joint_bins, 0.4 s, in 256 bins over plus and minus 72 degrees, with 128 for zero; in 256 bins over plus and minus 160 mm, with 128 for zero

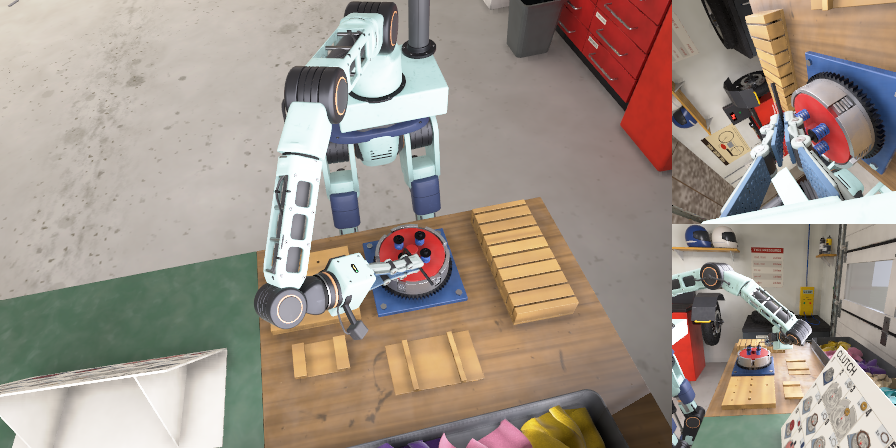R joints 24 72 1 54 40 107 -46, 530 -27 135, -37 83 -41, 3 -43 -90, 4. Torso joints 429. Base. Camera 1024 -134 903, -63 -2 -77, 13 98 -13

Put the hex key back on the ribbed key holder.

129 124 129 132 129 127 124 0 128 128 128 128
